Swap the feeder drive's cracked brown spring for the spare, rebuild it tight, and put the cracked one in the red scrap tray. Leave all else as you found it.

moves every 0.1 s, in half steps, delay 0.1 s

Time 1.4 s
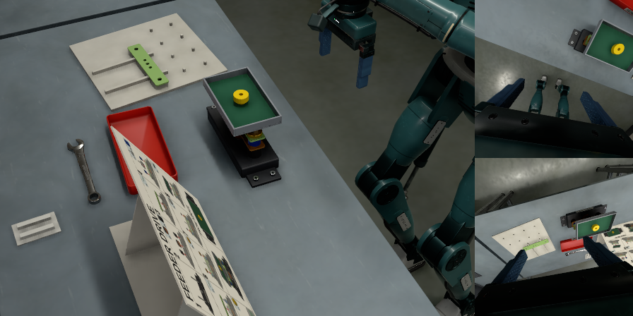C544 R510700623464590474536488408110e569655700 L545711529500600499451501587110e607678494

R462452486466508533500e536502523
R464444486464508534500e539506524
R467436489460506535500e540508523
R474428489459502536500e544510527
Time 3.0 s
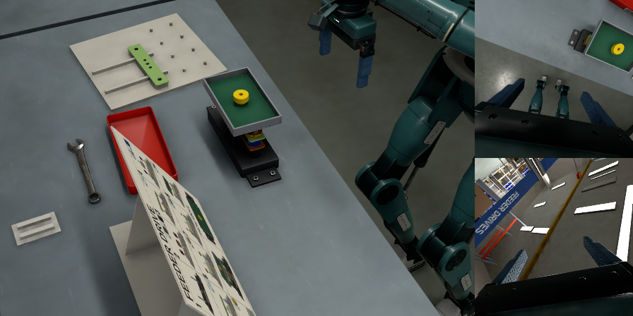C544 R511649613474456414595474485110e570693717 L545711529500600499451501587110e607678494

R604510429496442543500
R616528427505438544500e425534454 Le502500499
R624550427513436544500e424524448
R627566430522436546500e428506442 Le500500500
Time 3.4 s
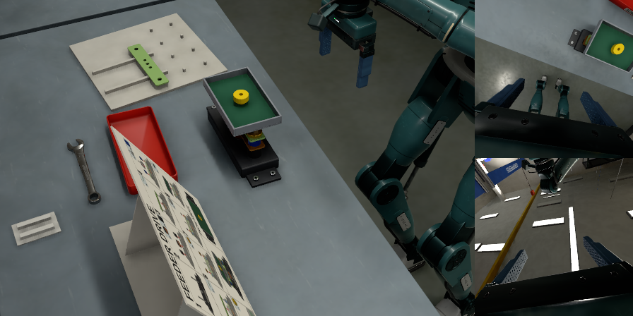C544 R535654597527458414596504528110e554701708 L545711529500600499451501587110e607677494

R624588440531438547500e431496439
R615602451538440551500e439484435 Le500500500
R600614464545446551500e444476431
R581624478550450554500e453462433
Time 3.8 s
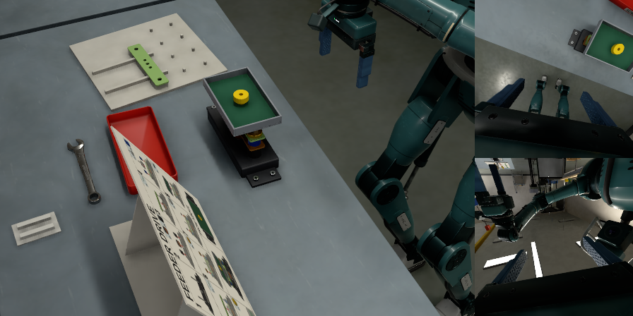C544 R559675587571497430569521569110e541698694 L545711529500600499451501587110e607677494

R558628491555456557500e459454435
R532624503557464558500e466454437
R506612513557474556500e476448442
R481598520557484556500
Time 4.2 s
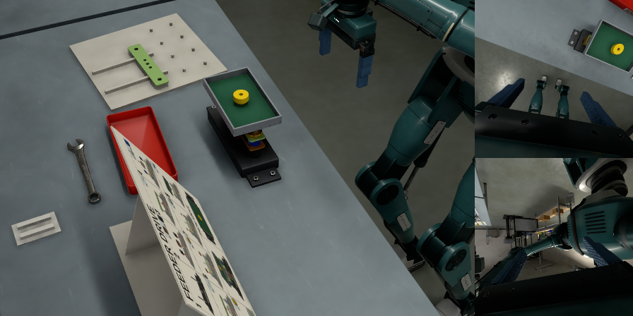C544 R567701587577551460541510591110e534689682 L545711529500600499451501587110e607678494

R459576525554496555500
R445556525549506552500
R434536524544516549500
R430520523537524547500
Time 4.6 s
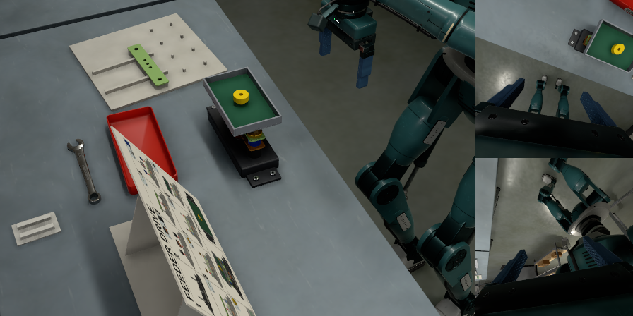C544 R556713592550585484543491590110e533679675 L545711529500600499451501587110e607678494

R431506521530528543500e505474490
R434498518524530539500e503482491
R438492517519528536500e504482493
R446488516516526531500e505482496
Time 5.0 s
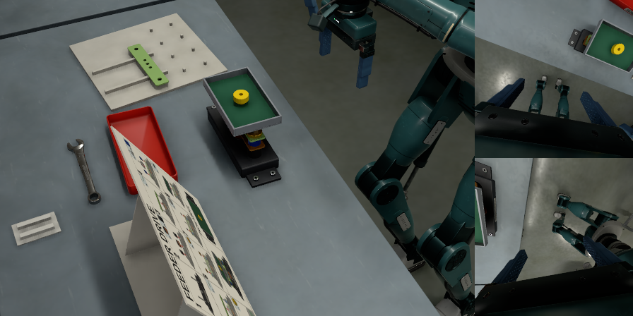C544 R542713596521598494564491576110e534674673 L545711529500600499451501587110e607678494

R456486513513524528500e503486497
R464486511509522522500
R471488509505518517500
R479490506504512513500
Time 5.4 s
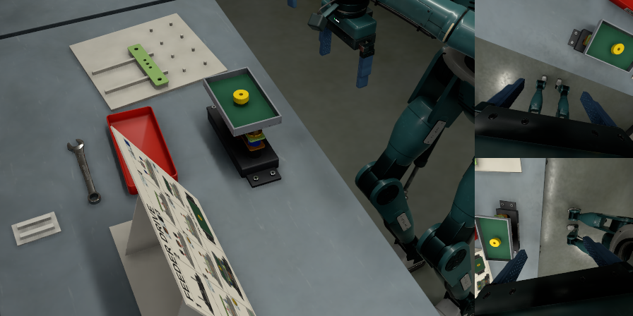C544 R534710598504600499576498565110e535672673 L545711529500600499451501587110e607677494

R487494504502506508500
R494498502
hold
hold
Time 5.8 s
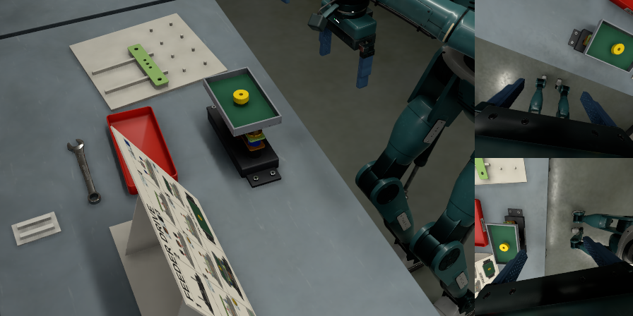C544 R532710599500600500578500562110e535671673 L545711529500600499451501587110e607677494

hold
B505501499
B516503498
B530505496
R494502495502502499500 B543507494
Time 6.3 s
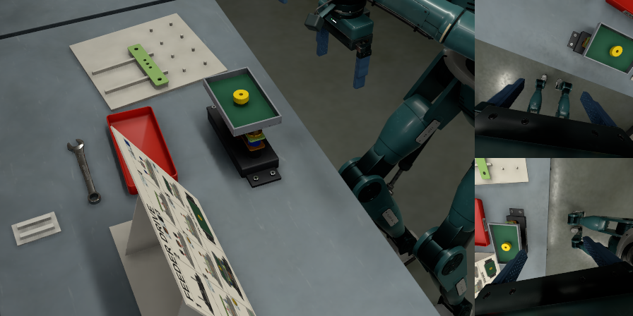C544 R528709596500600499578501562110e531671669 L540711526500600499452501588110e602677490

R495502497 B553508492
B559509490
B562510490
B561510491
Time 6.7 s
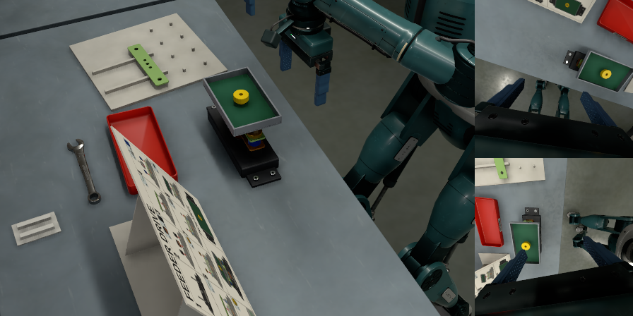C544 R508710584500600500581500559110e514671657 L519711514500600499454501589110e580677476

B555509492
B546508493
B535506494
B521503496
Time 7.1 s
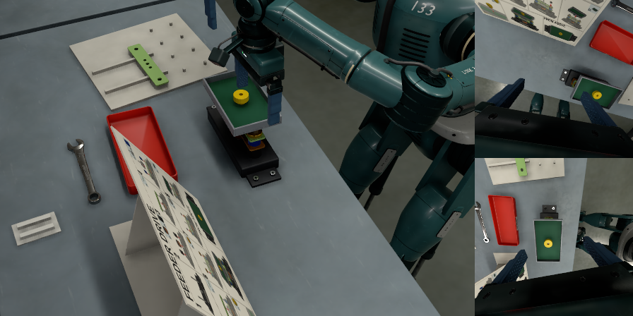C544 R491710574500600500582500557110e499671647 L501711503500600499456501590110e561677465

hold
hold
hold
hold
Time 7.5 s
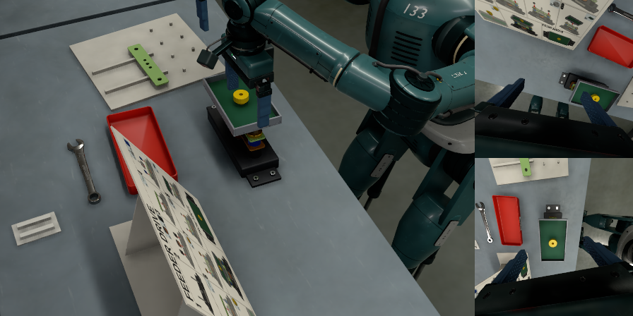C544 R490709574500600500582500557110e498671646 L500711503500600499456501590110e559677464

hold
hold
hold
L498500480500490500460e512492492
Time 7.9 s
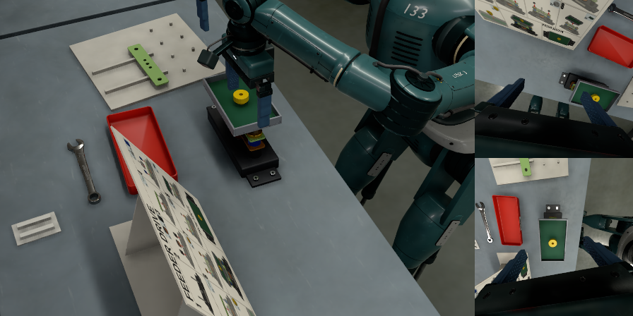C544 R490710573500600500582500557110e498671646 L499711503500600499456501590110e559677464

R501500496500500500460 L494500458502476499460e519484488
R506500479500500500460 L490500432502460499460e526486482
R511502461500498500460 L488500412500450500460e525498478
R516516441500498500460 L486500398500444500460e523504478
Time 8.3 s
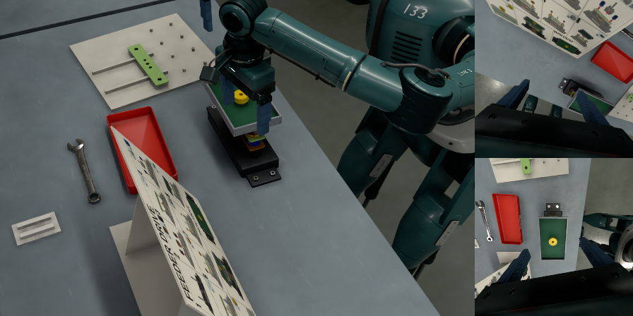C544 R491710569500600500582500558088e497670643 L498711490500600500435500576083e564675461

R520534429500498500460 L487502395500442500467
R516562443500498500500 L486502400500444500500
R512584463500496500500 L486506406498446501500
R506596484 L488530420498448501500
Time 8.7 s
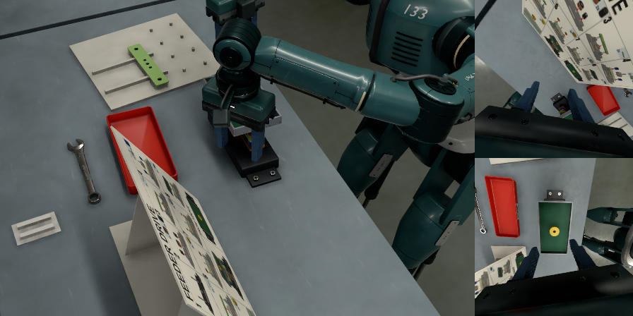C544 R495722558500600501581500559052e493672632 L495712469500600500410500543050e566676458

R501594496498498501500 L490556434500448500500
R500580500498498501500 L494580452500446500500
R500564500 L495594470500444500500
R500546500 L499598482500444500500
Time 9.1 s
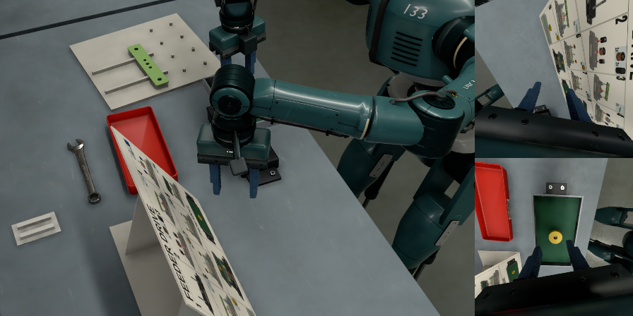C544 R495739557500600500580500561048e490679632 L494727458500600500400500505050e567684454

R500530500 L499594490500446500500
L500578494500456500500
R501504502 L499562498500466500500
L500544500500474500500
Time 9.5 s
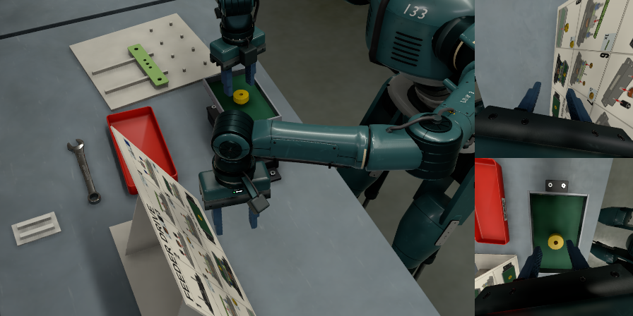C544 R495743557500600500580500561048e489681632 L494744456500600500404500472050e568691452

R500500500 L500530500500482500500
L500516500
L500506500500498500500
hold
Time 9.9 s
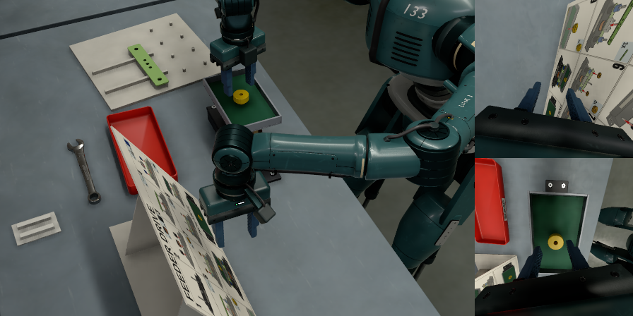C544 R495743557500600500580500561048e489681632 L494748456500600500407501464050e568693452

hold
R503518503
R506536505e498508501
R506540505
R502530501
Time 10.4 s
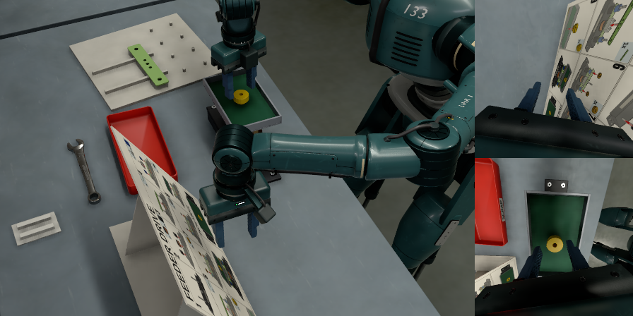C544 R495748558500600500579500561048e489682632 L494748456500600500407501464050e568693452

R500516500
R500506500
hold
R500500500500500500460
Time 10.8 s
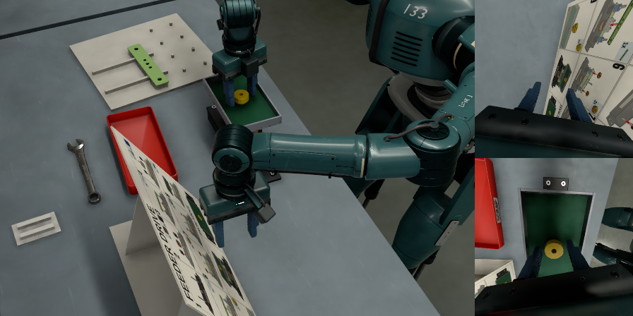C544 R496751558500600500579500561048e489683632 L494748456500600500407500464050e568693452

R500500500500500500460
R500500500500500500460
R500500500500500500462
hold
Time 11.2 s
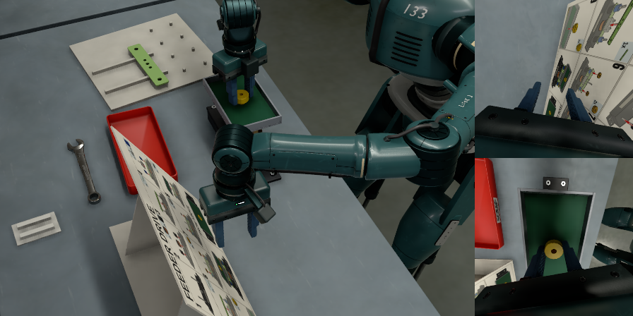C544 R496751558500600500579500561032e489683632 L493748456500600500407500464050e568693452

hold
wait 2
R500500500500450500500
R500500500500400500500
R500500500498378501500
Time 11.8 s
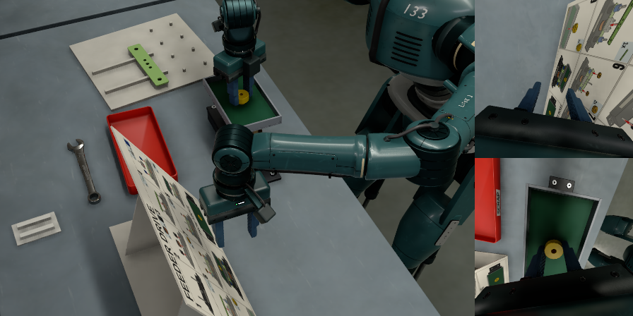C544 R496751558500600500554500584032e488685632 L493748456500600500407500464050e568693452

R500500500498378499500e499506504
R500500500498376499500
R500500500498376499500
R500500500498378499500
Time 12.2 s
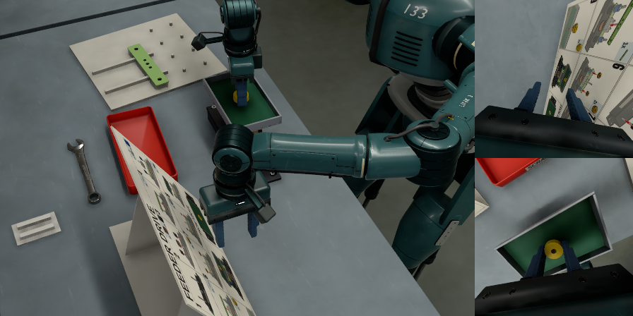C544 R496751558500600501469499595032e488686632 L494748456500600500407500464050e568693452

R500500500498378499500e499508504
R500500500498376499500
R500500500497376497500
R500500500497376497500
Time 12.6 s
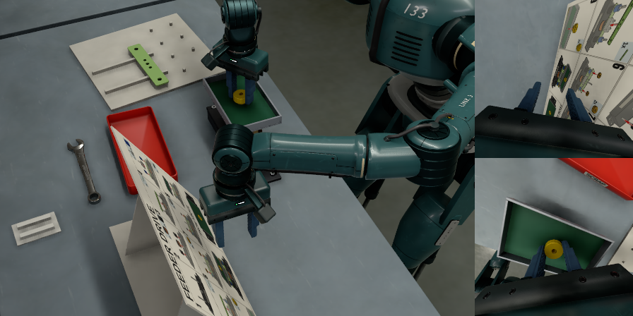C544 R496750558499600501406499535032e488688632 L494748456500600500407500464050e568693452

R500500500497378497500e501506502
R500500500499376496500
R500500500499378496500
R500498500499376496500
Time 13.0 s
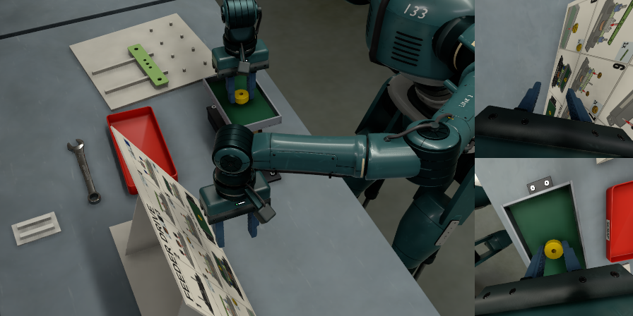C544 R496750558499600500414499449032e488690632 L494748456500600500407500464050e568693452

R500498500499376498500e500502500
R500498500499376498500
R500498500499378498500
R500500500499378498500
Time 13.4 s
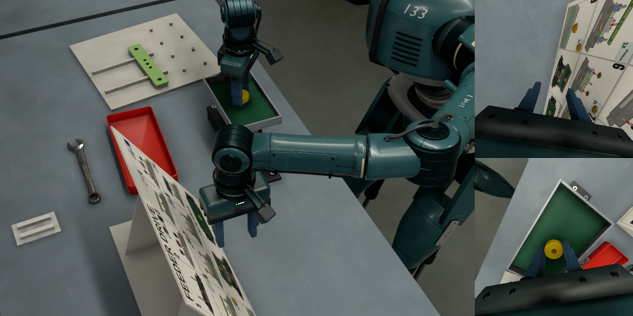C544 R496750558499600500485500401032e488691632 L494748456500600500407501464050e568693452

R500500500499376498500e499504498
R500500500499376498500
R500500500499380498500
R500500500499394498500
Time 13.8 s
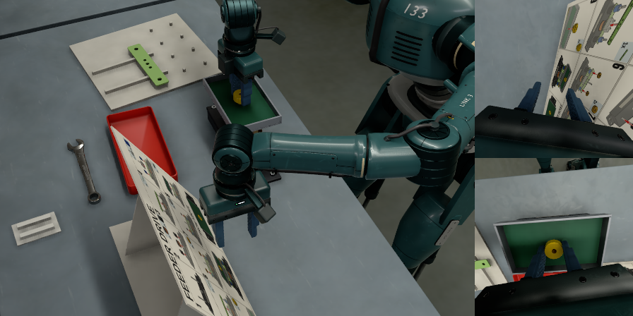C544 R496750558499600500567501426032e487693632 L494748456500600500407500464050e568693452

R500500500499412498500
R500500500499444498500
R500500500499474498514
R500500500499492498510
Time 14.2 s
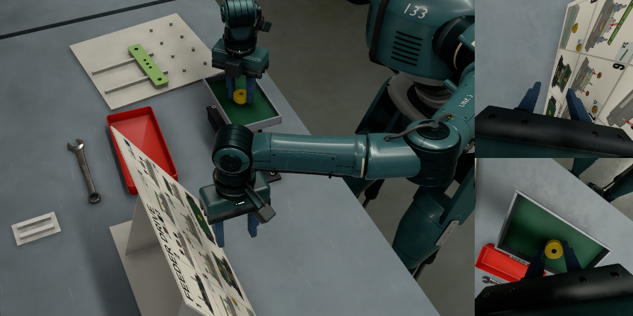C544 R496750558499600500592501462034e487694632 L494748456500600500407500464050e568693452

hold
R500500500
R500500500499508498500e501492498
R500500500500550500500
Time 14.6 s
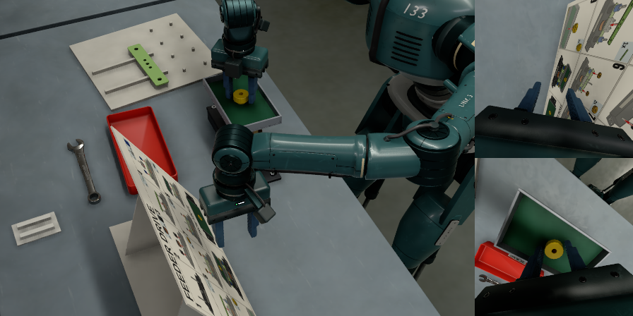C544 R495750558500600500592500461042e487693633 L494748456500600500407501464050e568693452

R500500500502594499500
R500500500502614499500
R500500500502618499500
R500500500500620500500e502490499
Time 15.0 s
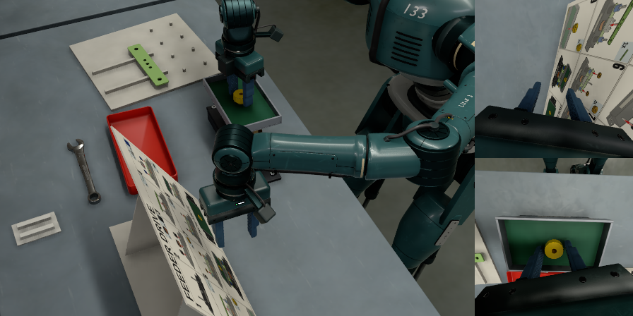C544 R495750558500600500541500409042e487693632 L493748456500600500407501464050e568693452

R500500500500620500500
R500498500501620502500
R500500500502620499500
R500500500502620499500e501490496
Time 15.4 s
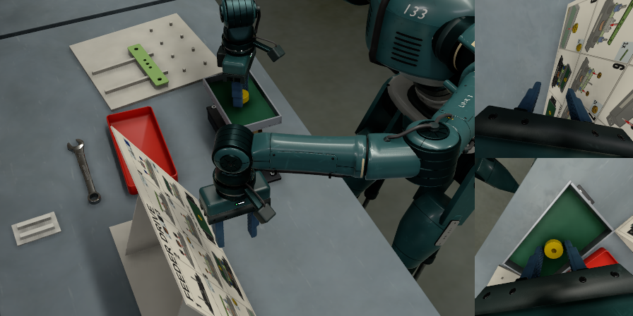C544 R495750558500600500456500410042e488691632 L494748456500600500407500464050e568693452

R500500500502622499500
R500500500501622502500
R500500500500620500500
R500500500500620500500e502490499
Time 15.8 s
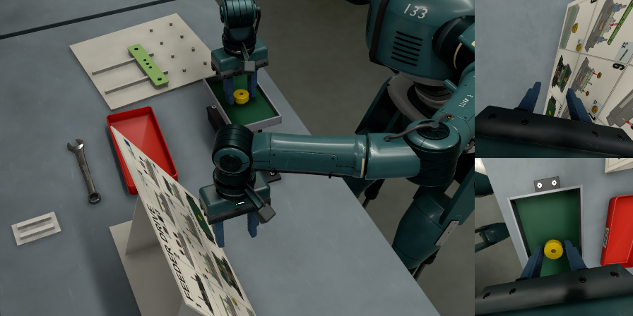C544 R495750558500600500403500476042e488690632 L493748456500600500407500464050e568693452

R500500500502620499500
R502500499502620499500
R500500500501620502500
R500500500501620502500e502488499
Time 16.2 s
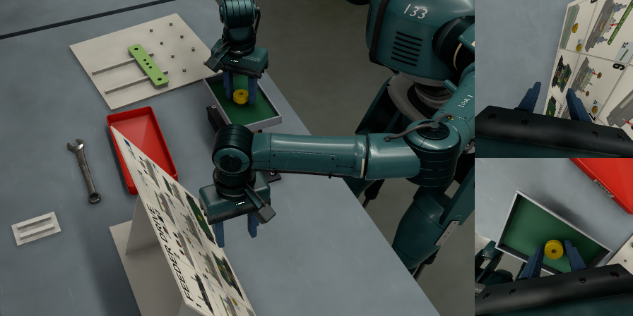C544 R496750558500600500419500559042e488688632 L494748456500600500407501464050e568693452

R500500500502620499500
R500500500502620499500
R500500500502620499500
R500500500500620500500e502488501
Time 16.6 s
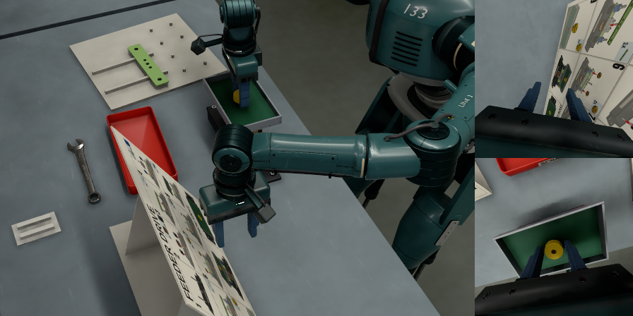C544 R495750558500600500493500600042e488686632 L493748456500600500407500464050e568693452

R500500500500620500500
R500500500502620499500
R500500500502612499460
R500500500502572499460
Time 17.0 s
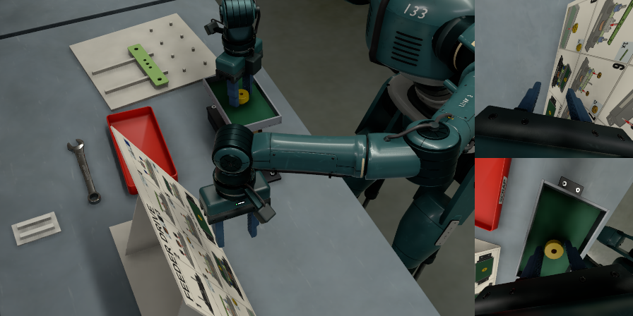C544 R495750558500600500571500571038e489684632 L493748456500600500407500464050e568693452

R500500500500528500461
hold
R500500500500492500500
R500500500500450500500e500498500
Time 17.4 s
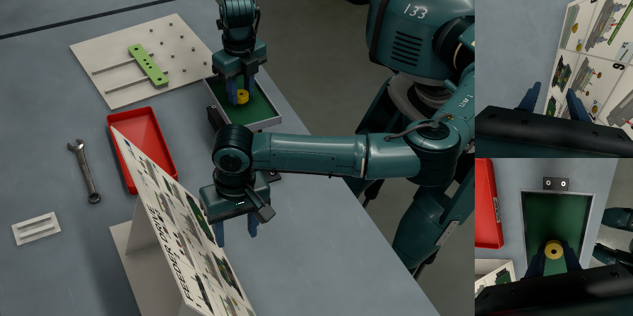C544 R495750558500600500578500563032e489684632 L494748456500600500407500464050e568693452

R500500500500406500500
R500500500498386501500
R500500500498382501500
R500500500498380501500e499506504
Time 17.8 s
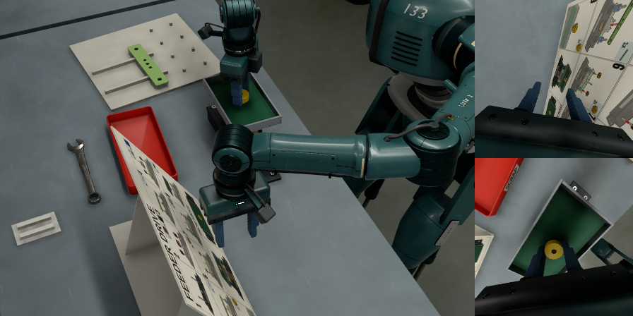C544 R495750558500600501514499599032e488686632 L493748456500600500407501464050e568693452

R500500500498378499500
R500500500498380499500
R500500500498380499500
R500500500498380499500e500504506
